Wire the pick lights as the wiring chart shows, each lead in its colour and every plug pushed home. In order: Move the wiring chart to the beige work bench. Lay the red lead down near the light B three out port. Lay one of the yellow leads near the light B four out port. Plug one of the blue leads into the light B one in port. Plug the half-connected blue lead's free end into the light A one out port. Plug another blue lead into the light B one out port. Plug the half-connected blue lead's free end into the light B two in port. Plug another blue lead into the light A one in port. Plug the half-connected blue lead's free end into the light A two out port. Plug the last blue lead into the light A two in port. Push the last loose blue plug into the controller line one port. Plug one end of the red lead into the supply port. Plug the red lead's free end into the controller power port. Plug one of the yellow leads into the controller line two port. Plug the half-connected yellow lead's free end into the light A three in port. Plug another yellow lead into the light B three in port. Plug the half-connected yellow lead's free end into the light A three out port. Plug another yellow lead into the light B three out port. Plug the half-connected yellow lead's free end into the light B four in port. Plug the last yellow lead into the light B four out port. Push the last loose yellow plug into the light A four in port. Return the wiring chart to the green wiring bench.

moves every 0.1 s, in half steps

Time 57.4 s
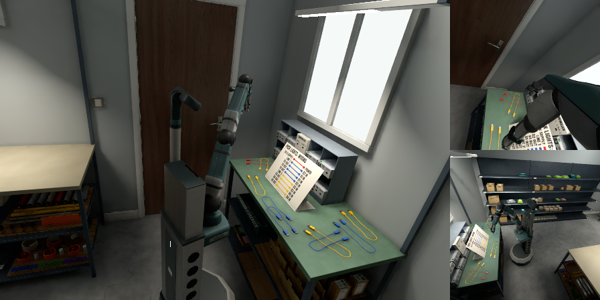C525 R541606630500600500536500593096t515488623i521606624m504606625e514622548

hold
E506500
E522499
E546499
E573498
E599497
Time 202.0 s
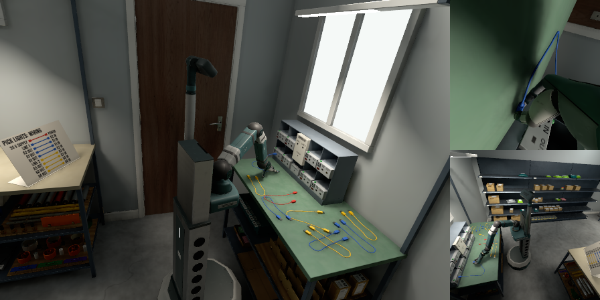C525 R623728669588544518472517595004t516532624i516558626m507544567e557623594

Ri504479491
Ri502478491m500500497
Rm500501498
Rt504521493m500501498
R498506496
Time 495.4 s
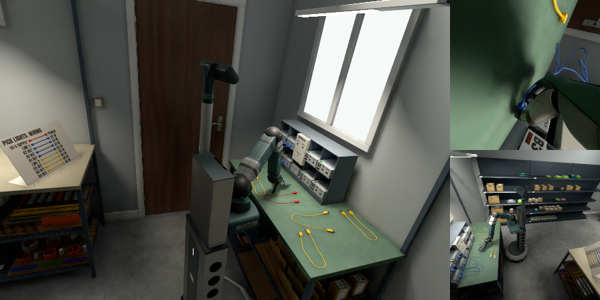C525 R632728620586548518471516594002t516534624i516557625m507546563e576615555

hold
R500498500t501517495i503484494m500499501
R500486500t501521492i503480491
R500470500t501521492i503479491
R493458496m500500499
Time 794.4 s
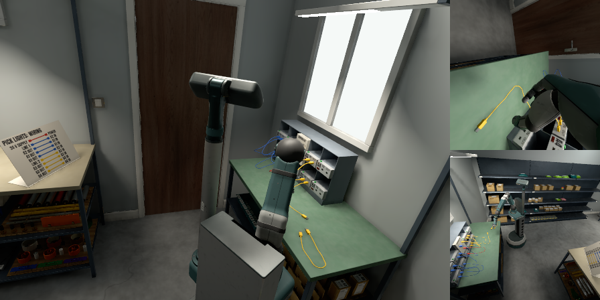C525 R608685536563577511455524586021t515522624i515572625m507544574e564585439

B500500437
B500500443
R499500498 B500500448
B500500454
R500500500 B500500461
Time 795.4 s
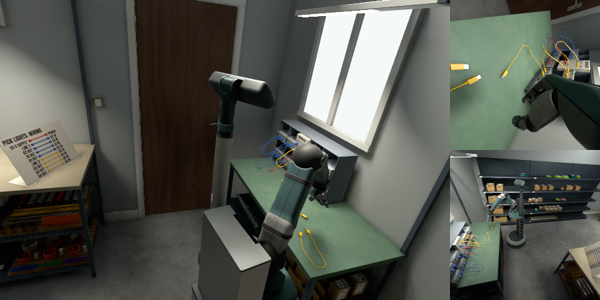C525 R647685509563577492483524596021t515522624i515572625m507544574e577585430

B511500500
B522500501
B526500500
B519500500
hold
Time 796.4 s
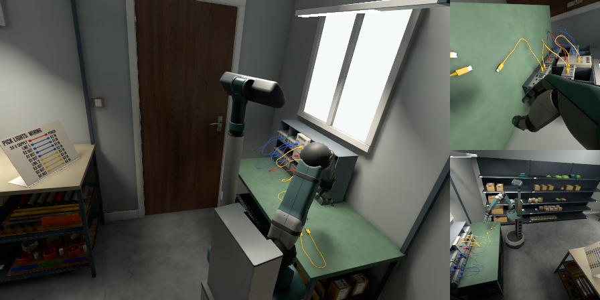C525 R656685514563577492483524595021t515522624i515572625m507544574e585585434

R494506508509516511500
R489514518518534524500
R486520523523542530500
R484520524526548533500
R483522526529552536500
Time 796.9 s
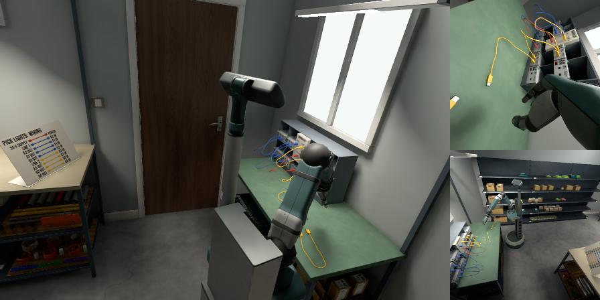C525 R651690519538592490514505599021t515522624i515572625m507544574e587587437

R481524527528554539500
R480524528528554539500
R480524528530554538500
R480524528530554538500
R480528526528554539500
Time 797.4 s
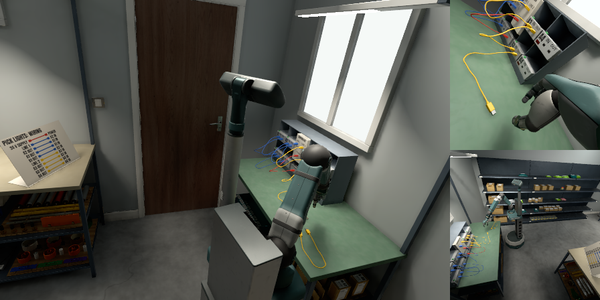C525 R645697527501600507562494578021t515522624i515572625m507544574e589590442

R484534522526548536500
R492542518522540528500
R500550516516530521500
R506558510509518513500
R511556506505510506500
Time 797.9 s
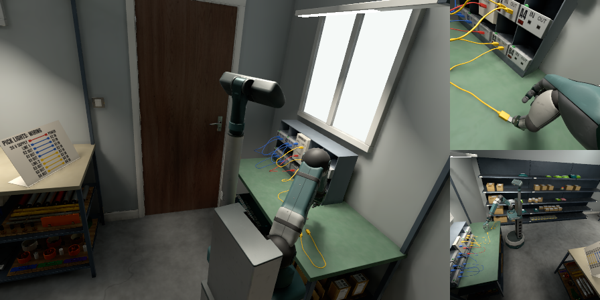C525 R643710532484596524583500556021t515522624i515572625m507544574e594597449

R511546504
R508530501
R504518499
R502506499500500500500
hold
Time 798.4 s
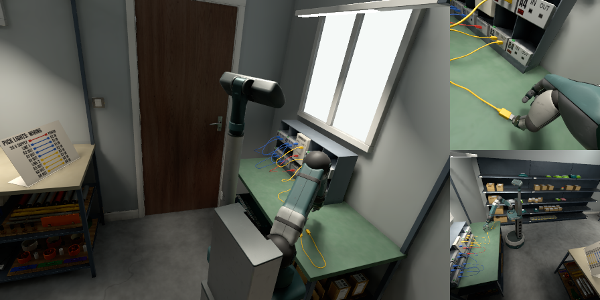C525 R645716532484596524583499555021t515522624i515572625m507544574e597601453

hold
R495512504500498500500
R491526511500496500500
R488536516500496500500
R485538519500494500500
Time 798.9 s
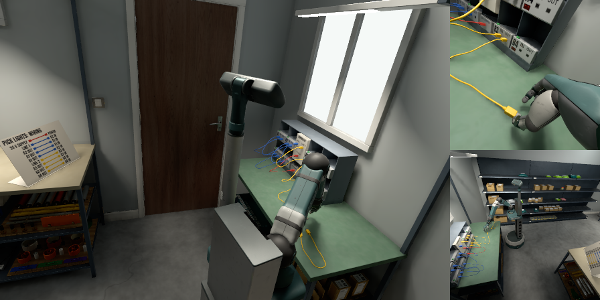C525 R643722535484596524582500557021t515522624i515572625m507544574e597604456

R486534515
R492528509
R495520507502498499500
R495514504
hold
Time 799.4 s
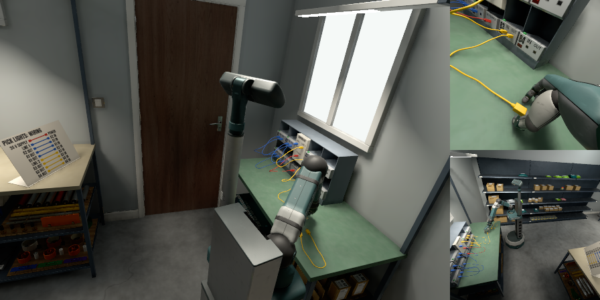C525 R641728537484596524581499559021t514522624i515572625m507544574e598609460

hold
Rt501504500i500496500
hold
R500502500i500496500
Rt500504500i500496500
Ri500496500
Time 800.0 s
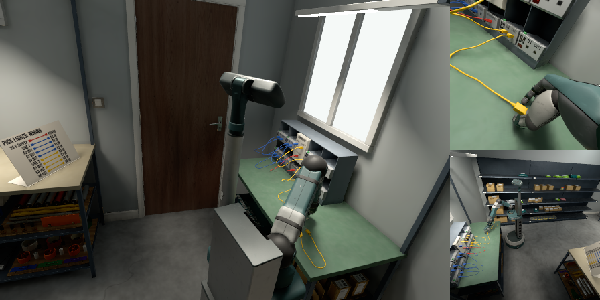C525 R640728537484596524581499559015t515525624i515568625m507544574e598609460

Rt500504500i500496500
Rt500504500i500496500
Rt500504500i500496500
Rt500505500i500495500
Rt499505500i500495500
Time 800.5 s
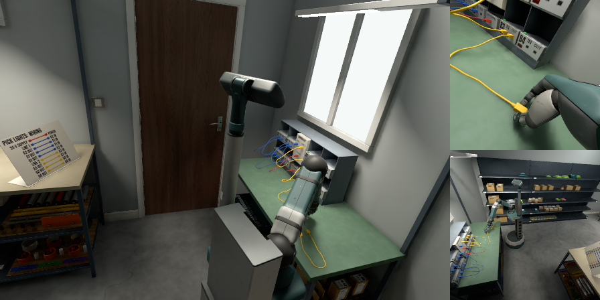C525 R640728537484596524581499559010t516528625i515562625m507544574e598609460

Rt499505500i500495500
Rt499506500
Rt500504499i501497499
Rt500507498i501495498m500500497
hold
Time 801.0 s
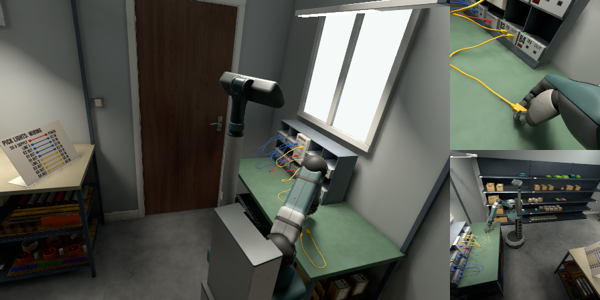C525 R640728537484596524581499559005t516531625i516558626m507544574e598609460

Rt500509498i501493499m500500497
Rm500500497
R501504502496494495500i501493498m500500497
R498504504489482491500
R497502505483470483500m500500497
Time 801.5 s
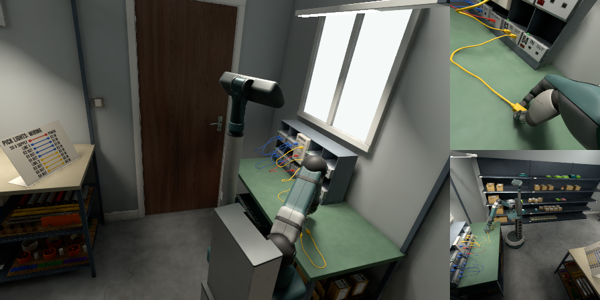C525 R640728537485597521578498562005t516531625i516558626m507544569e598609460

R497502508479460479500
R495502507478456474500
R494502505481454472500
R494502502482452470500
R494502502484452469500
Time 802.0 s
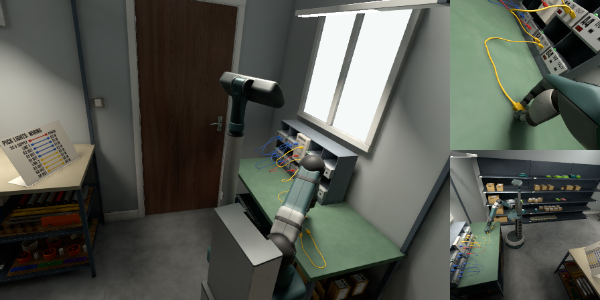C525 R640728538507600499545498589004t516532625i516559626m507544567e597609461

R493504501487452466500
R493504498490454464500
R493506498493456464500
R493508498496458461500
R493508495496458459500
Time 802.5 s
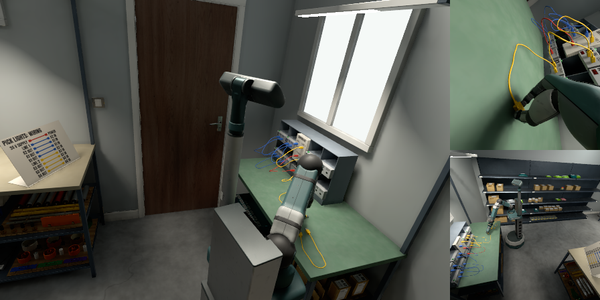C525 R640728538537593499507498600004t516532625i516559626m507544567e595609462

R493508495497460457500
R495508497499462456500
R495508497498462454500
R495510494498464452500
R495512494501468452500
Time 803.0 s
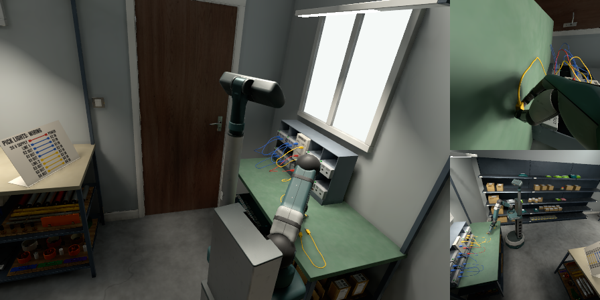C525 R639728538572567519468507595001t516535624i516557625m507544566e594610464

R498510494502474456500
R498510494501478462500
R499508496500486473500
R499504496499494487500
hold
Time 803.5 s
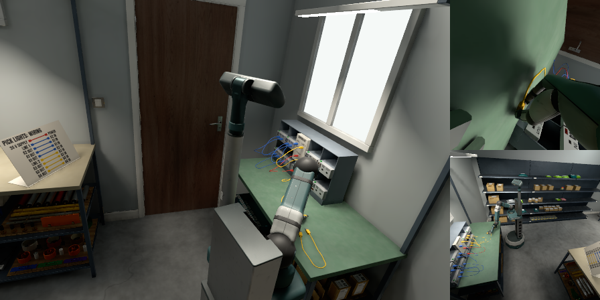C525 R639729537584544533456517588000t516535624i516556625m507544566e594615467

hold
R500502500t500506498i501492498
Rt501511496i502487495
Rt502517494i503483493m500500498
Rm500501498
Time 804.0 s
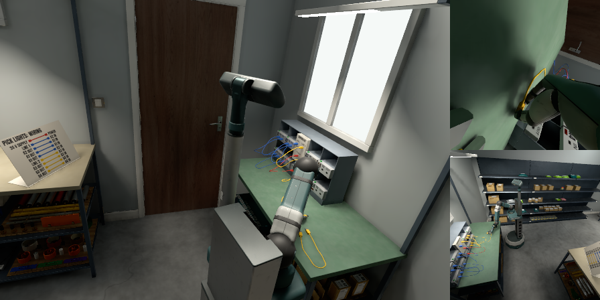C525 R639729537584544533456517588002t515533624i516557625m507544566e594615467

Rm500501498
Rm500501498
R500500500
R500488500
R500474500
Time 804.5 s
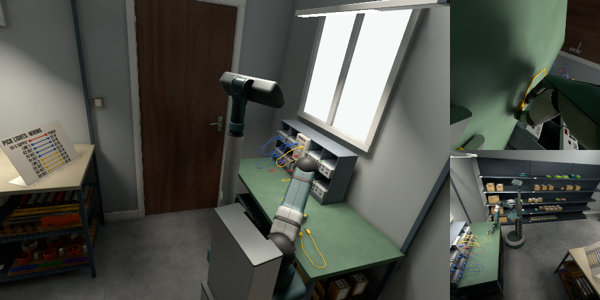C525 R639728537584544533456517588004t516533625i516558626m507545563e594614467

R502460499t501514496i502487496m500500499
R502450499t501509497i501491497
R502448499t501509498
R502450499
R502464499
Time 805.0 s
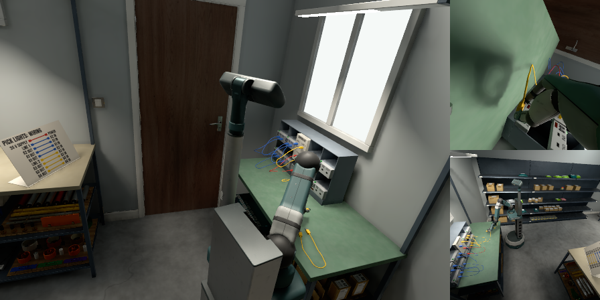C525 R639717537584544533456517588005t516532625i516558626m507545562e591605460

R502480499
R503492500
hold
hold
hold
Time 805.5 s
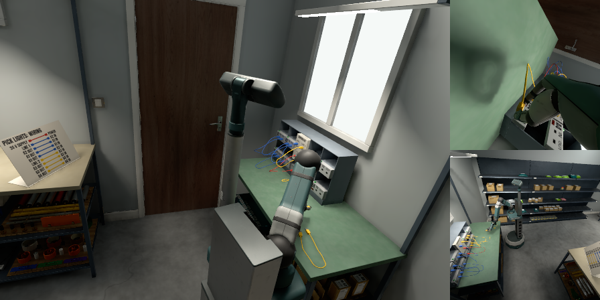C525 R639713537584544532457518588005t516532625i516558626m507545562e590603459

R509494529505502503500
R520486562510502505500
R525484584514504507500
R525482590515504508500t502512496i502489496
R525484590514502507500t502514496i502487496
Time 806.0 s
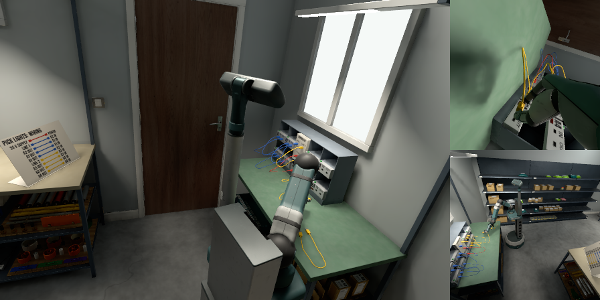C525 R645709556582545534459506591005t516532625i516558626m507545562e592609464

R525488587512502505500t502515495i502486495
R526498578510502505500t502517495i503484494
R525506568t502518494i503482493
R520512557503500500500t502519494
R518516548i503482493
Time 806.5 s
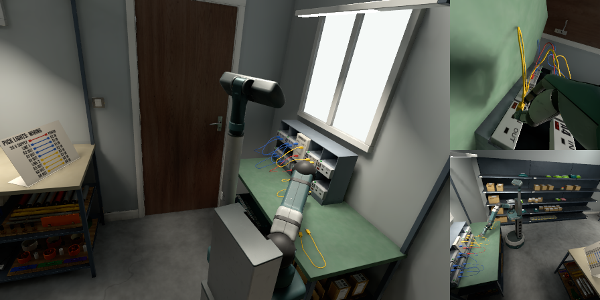C525 R653710575581546536460500592004t516533625i516558626m507545562e595621471

R516516539
R512512532
R506508519t502516495i503484494
R502504509t501511497i502489497
Rt501509497i502491497
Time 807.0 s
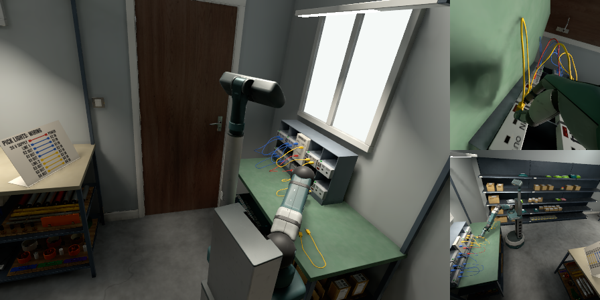C525 R655713580582545536460500592004t516532625i516558626m507545562e596629475

Ri501490497
hold
hold
hold
R514500507
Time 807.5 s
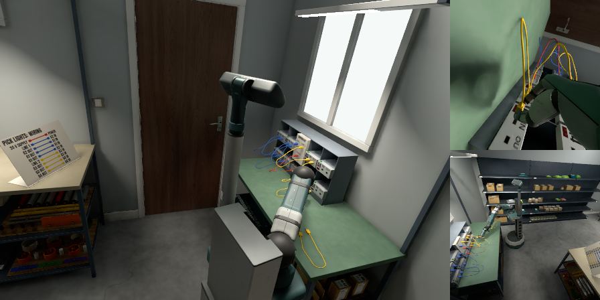C525 R655713580582545536460500592005t516532625i516558626m507545562e596629475

R527500513497502500500
R530502513496502501500
R526500509496502501500
R518498506
R508500503
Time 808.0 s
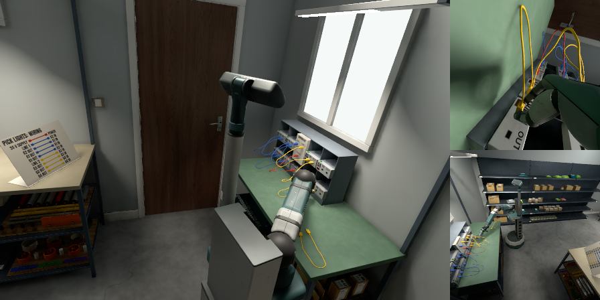C525 R662713583582547533461502592005t516532625i516558626m507545562e599634476

hold
R500498500500500500500
hold
hold
hold
R504502505
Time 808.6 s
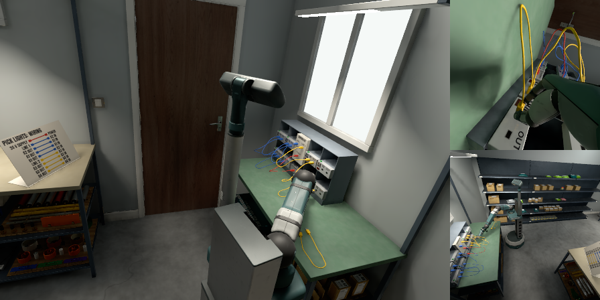C525 R662713583582547533461502592005t516532625i516558626m507545562e599634476

R507502508
R507502508
R505500506
R503500503
R503500503
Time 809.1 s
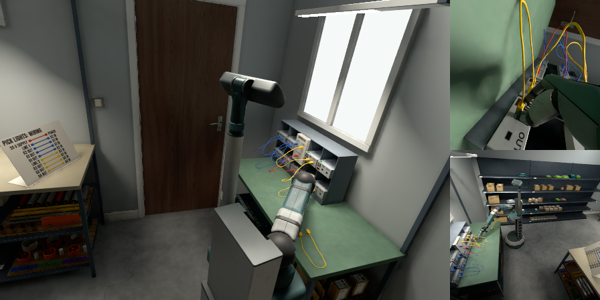C525 R664713585582547533462502592005t516532625i516558626m507545562e599637476

R503500500
R503500497
R503496497
R501496502
R501498504
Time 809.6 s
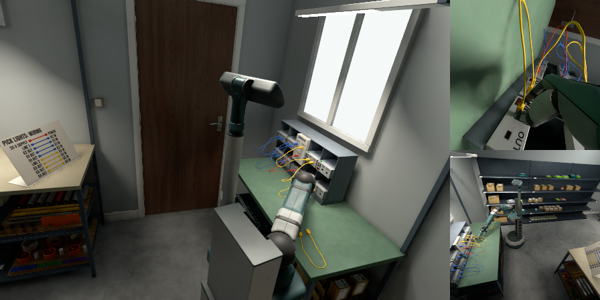C525 R664713585582547533462502592005t516532625i516558626m507545562e599637476

R501502504t501509498
R501504502
R502504499
R503502497
R505500496500502500500
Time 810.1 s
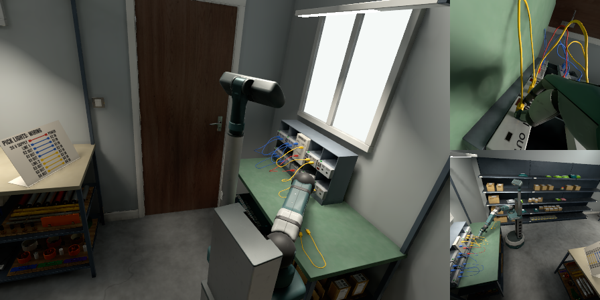C525 R664714586582546533462502592002t516534624i516557626m507545562e600638477

R506498498
R506496500t501509498i502491497
R506498500t501510497i502489496
R506500500t501512496i502487495
Rt501514495i502486494
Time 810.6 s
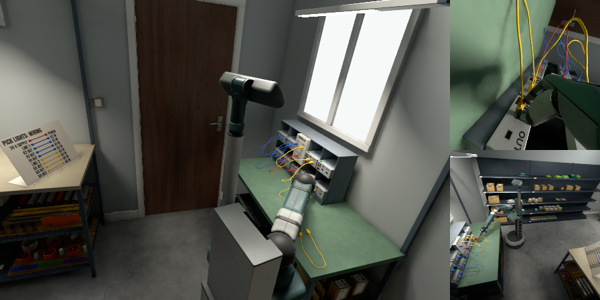C525 R665713586582547533462502593002t516534625i516556625m507545562e600638476

Rt501516495i503485494
Rt501517494i503483493
hold
Rt502521492i503479490m500500501
R504498502t504533485i507469483
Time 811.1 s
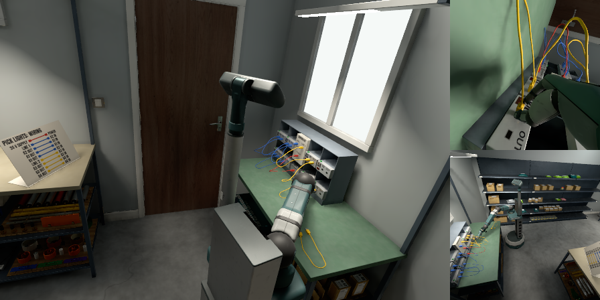C525 R665713586582547532462502593003t516533624i516556625m507545562e600638476

R505498503t505538481i508464478
R507498502
R508496501t504539480
R510496499
R511498498500502500500
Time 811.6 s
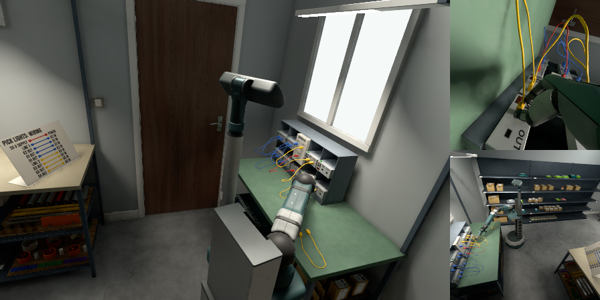C525 R666713586582547532462502593003t517533625i516556625m507545563e600639476

R513502499
R513504502
R512504505
R512504508
R514502509
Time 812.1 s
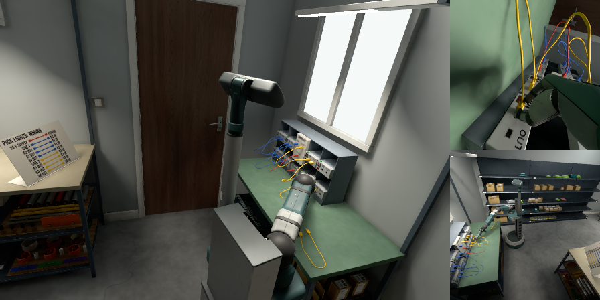C525 R667713587582547532463502593003t517533625i516556625m507545563e601640477

R512498508
R514496507
R515498505
R518500506
R518502506
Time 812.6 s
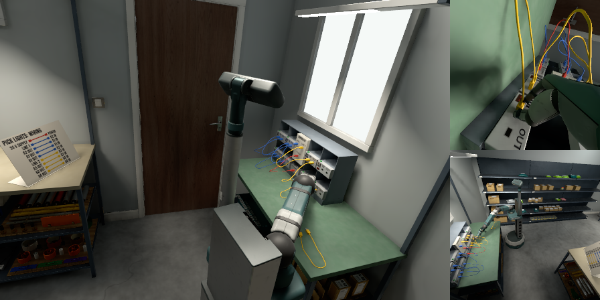C525 R668713587582547531463503593003t519533625i516556625m507545563e601641477

R518502506
hold
R518502506503502500500
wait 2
R518502506
R515502505
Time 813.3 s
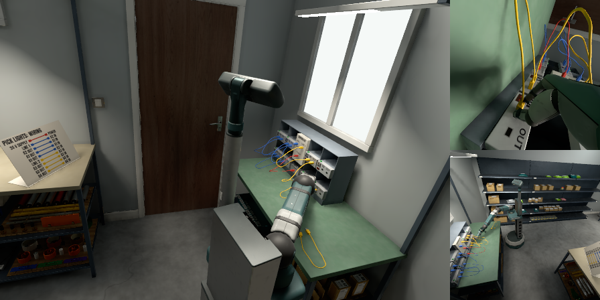C525 R668713587582547531463502593003t519533625i516557625m507545563e601641477

R508500503500500500500
R501500502
R499500498
R497500500502500499500
R499500498
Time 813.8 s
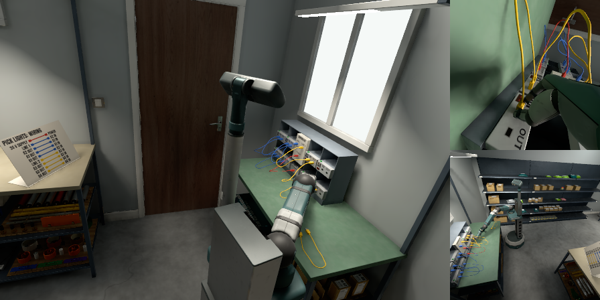C525 R667713587582547532463502593003t518533624i516557625m507545563e601640477

R496498498
R497498500500500500500t502536483i507466481m500500499
Rt503539480i508463478
Rt502537482i507465480
Rt503538481i508465479
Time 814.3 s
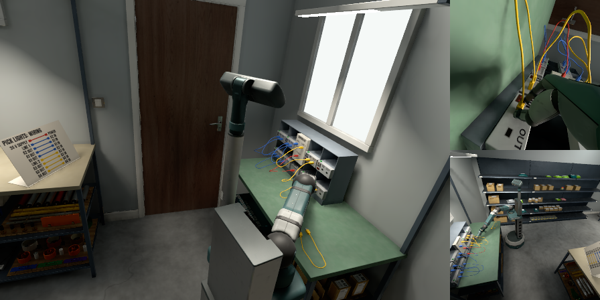C525 R667713587582547532463502593003t518533625i516557626m507545562e601640477

Rt503539480i508463478
hold
R499498498t502531487i506471485
R500498497t501511497i502489497
Rt500499500i500501500
R493494495t500497500i500503500
R488488492t500495499i499504499
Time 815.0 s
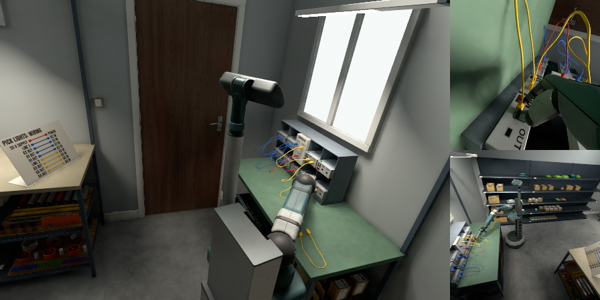C525 R667713586582547532463502593007t518531625i516560626m507545562e600639476

R478478490500498500500t498491499i499510499m500499505
R470474487t498494500i499510499m500499504
R463466482500496500500t498498500i500506500m499499508
R460462482500496500500i500501500m499500505
R471472485i500498500m500501504
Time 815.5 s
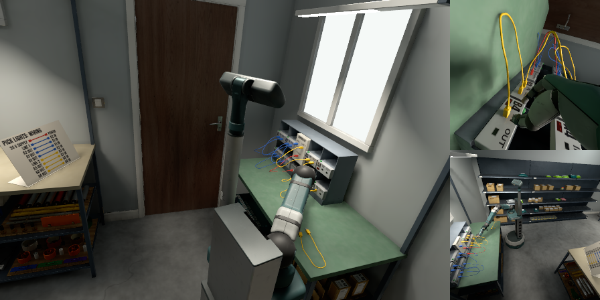C525 R659706583582547534460502592017t516524624i515570625m506544569e596626473

R485484492498498501500i500498500m500500502
R495496497m500500502
R499498498m500500502
Rm500500502
hold
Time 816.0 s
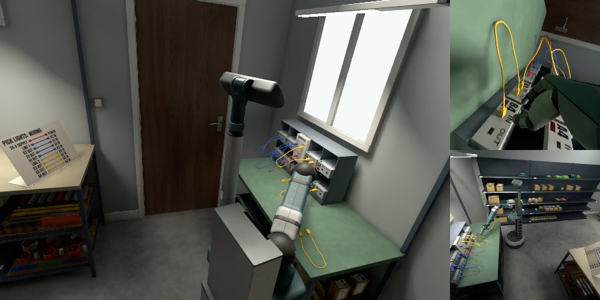C525 R656703581581547535460502591016t516525624i515568625m506544573e595623472

R500498497t499496500i500504500m500500501
R493492482m500500501
R483484465
R473474447t500499500
R469470434
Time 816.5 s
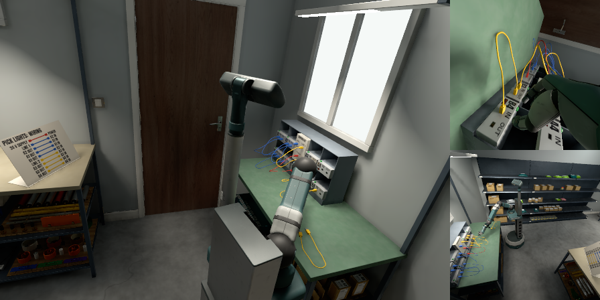C525 R651699573581547535459502591021t515521624i515572625m506544574e593616468

R468468430
R468468430
R468468430
R470466428
R471468430
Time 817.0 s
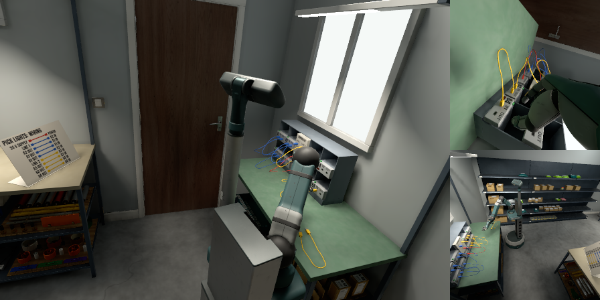C525 R643691555581547535459502591022t515521624i515572625m506544574e587599456

R473470433
R477476446
R484482461
R493490477
R498494489
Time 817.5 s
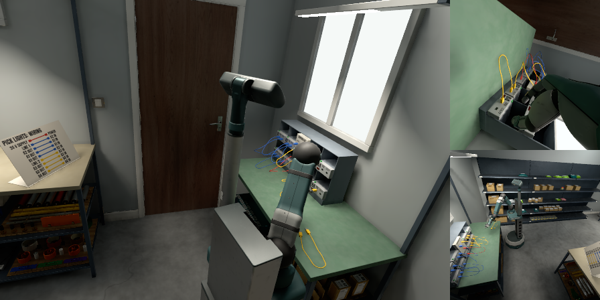C525 R637685543581547535459502591022t515521624i515572625m506544574e582590446

R500498494
hold
hold
hold
R501504483504510517500
R501508467507520536500
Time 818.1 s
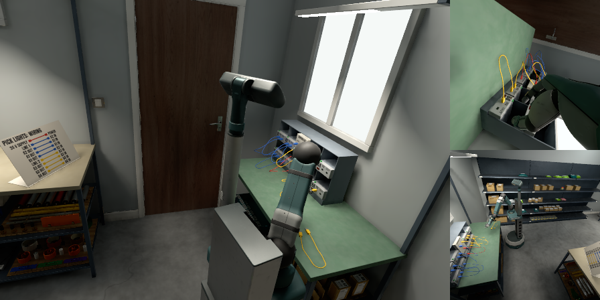C525 R637685541580551533462499593022t515521624i515572625m506544574e582589445

R503510458509528547500
R503512455512534553500
R503516452513538555500
R505516448515540556500
R507516447516544555500
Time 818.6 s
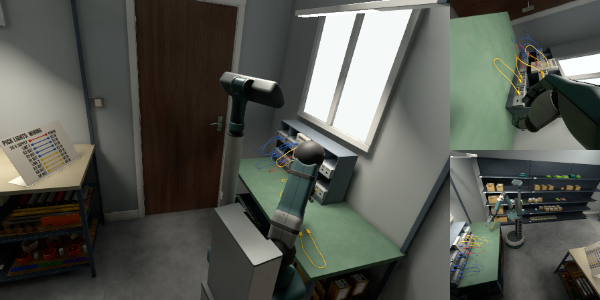C525 R636690528554582519499477597022t515521624i515572625m506544574e582586438

R507516447515546553500
R507518447515546553500
R507520447515548551500
R505520445516550549500
R507520444515552548500
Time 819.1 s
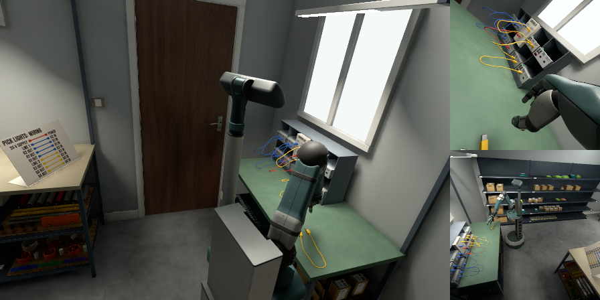C525 R636696513516597518553476581022t515521624i515572625m506544574e582584432

R507520444517552547500
R507522447515552542500
R509528452514546538500
R511536461512540532500
R513546475508530522500
